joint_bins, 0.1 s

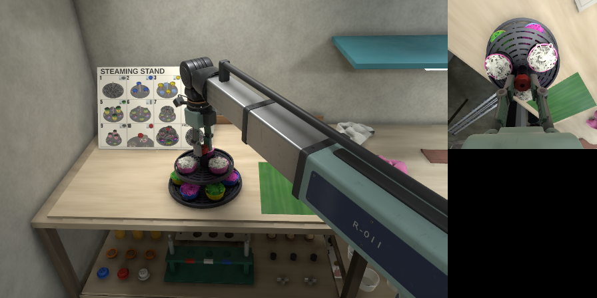R joints 35 94 141 141 0 -94 163, 657 -422 948, 0 0 -100, -31 -95 0, 29. Torso joints 630. Base. Camera 272 268 1456, 35 -76 -55, -91 -40 -3

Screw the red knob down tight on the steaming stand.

128 128 128 128 128 128 128 117 128 128 128 128
